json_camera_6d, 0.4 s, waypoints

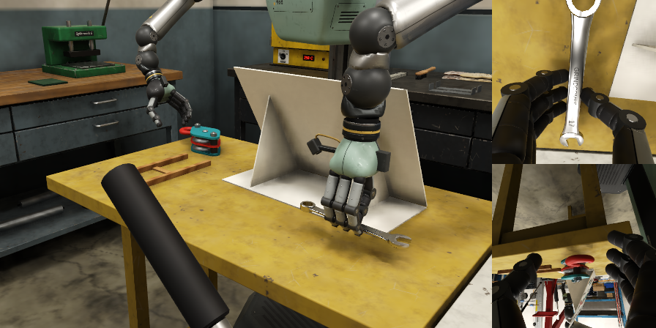R -236 -141 1533, 41 87 -28, 80 -19 56, 79, tips 0 -49 145, 23 47 147, 0 48 146, -23 48 146. L 183 96 825, -3 96 29, 69 -19 70, 13, tips 0 16 144, 23 -14 146, 0 -15 146, -23 -15 146. Base. Camera 1263, 0 -95 -32
{"right": {"position": [-0.236, -0.141, 1.533], "rotation": [-0.437, 0.455, 0.776, 0.803, -0.193, 0.565], "gripper": 0.079, "thumb": [0.000, -0.049, 0.145], "index": [0.023, 0.047, 0.147], "middle": [0.000, 0.048, 0.146], "ring": [-0.023, 0.048, 0.146]}, "left": {"position": [0.183, 0.096, 0.825], "rotation": [-0.723, -0.224, 0.653, 0.690, -0.193, 0.697], "gripper": 0.013, "thumb": [0.000, 0.016, 0.144], "index": [0.023, -0.014, 0.146], "middle": [0.000, -0.015, 0.146], "ring": [-0.023, -0.015, 0.146]}, "base": [0.000, 0.000, 0.000]}

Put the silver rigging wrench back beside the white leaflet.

{"right": {"position": [-0.236, -0.141, 1.534], "rotation": [-0.436, 0.456, 0.776, 0.802, -0.193, 0.565], "gripper": 0.080, "thumb": [0.000, -0.049, 0.145], "index": [0.023, 0.048, 0.147], "middle": [0.000, 0.048, 0.146], "ring": [-0.023, 0.048, 0.146]}, "left": {"position": [0.186, 0.096, 0.826], "rotation": [-0.737, -0.219, 0.639, 0.675, -0.198, 0.711], "gripper": 0.000, "thumb": [0.000, 0.007, 0.140], "index": [0.023, -0.008, 0.144], "middle": [0.000, -0.009, 0.144], "ring": [-0.023, -0.009, 0.144]}, "base": [0.000, 0.000, 0.000]}
